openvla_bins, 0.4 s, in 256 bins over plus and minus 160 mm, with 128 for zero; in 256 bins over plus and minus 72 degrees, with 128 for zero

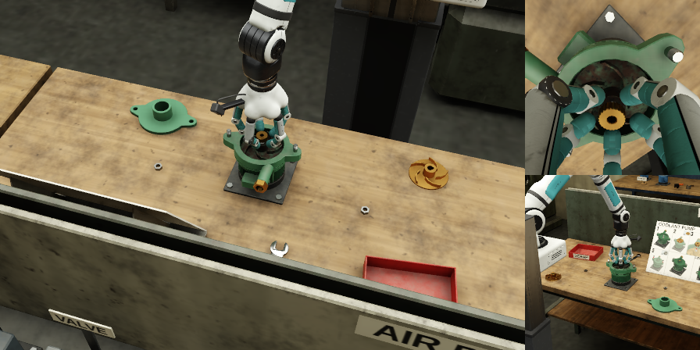R -1 -86 1326, 0 65 76, 47 -67 57, 35, tips 0 -25 146, 24 -8 146, 15 21 146, -15 21 146, -24 -8 147. Base. Camera 1090, 1 -65 -76

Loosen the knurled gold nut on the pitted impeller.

127 128 129 128 126 126 41 128 131 128 125 129 128 126 125 128 130 125 128 132 130 128 128 128 128
